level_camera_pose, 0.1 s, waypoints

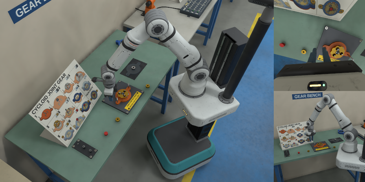R -156 1092 825, 0 100 1, 11 -1 99, 20. Base. Camera 1199, 0 78 63, 100 0 0
R461773456500600501511499599020 B500500500

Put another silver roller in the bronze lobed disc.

R457773448500600500516500599024
